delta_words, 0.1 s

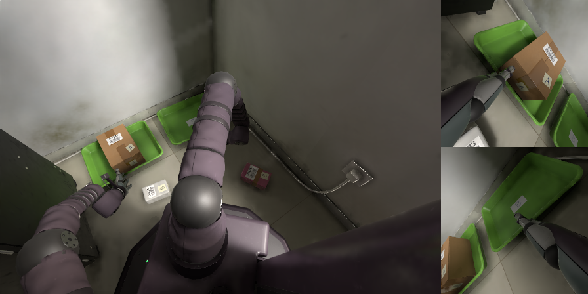R -121 918 577, -91 31 -27, -5 58 81, 31, tips 61 119 83, 27 159 110, 4 171 116, -18 161 111, -41 136 96. L -387 910 422, 52 34 78, 73 -66 -19, 31, tips 61 -118 83, 27 -159 110, 6 -169 117, -18 -161 111, -41 -134 99. Camera 1032, 0 86 52, 100 0 0

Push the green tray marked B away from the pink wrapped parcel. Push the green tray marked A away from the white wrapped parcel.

R right 3 up 2 near 13 tipaway 0 open 1t500500500i500500500m500500500r500500501l500499501 L right 3 up 2 near 11 tipaway 0 close 1t500501501i500501501m503501501r500501501l499497495
